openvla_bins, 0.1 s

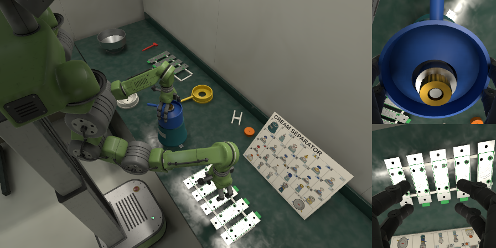R 127 258 960, 2 64 77, -42 -69 59, 60, tips 18 -38 147, 18 38 147, -18 38 147, -18 -38 147. L -86 -72 1259, 2 64 77, 47 -69 56, 124, tips 19 71 146, 18 -69 147, -18 -69 147, -18 70 146. Base. Camera 1919, -2 -64 -77

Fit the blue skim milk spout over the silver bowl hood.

128 128 128 128 128 128 121 128 128 128 128 128 128 128 128 128 128 128 128 128 129 129 128 128 128 222 128 128 128 128 128 128 128 128 128 128 128 128 128 128 128
